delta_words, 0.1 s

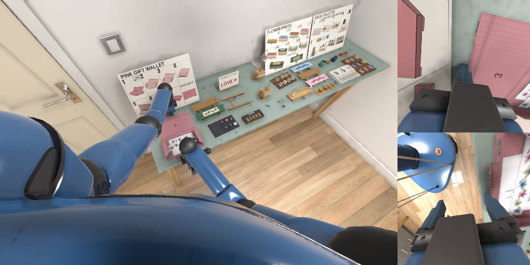R -41 810 259, 1 100 -1, -38 1 93, 94. L -180 831 599, -1 100 3, 38 3 -93, 0. Base. Head 13 61. Camera 844, 0 87 49, 100 0 0

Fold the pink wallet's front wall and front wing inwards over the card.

R left 3 down 1 away 8 tipaway 0 open 1 L right 1 down 2 near 4 tipnear 1 B500500500 E500500
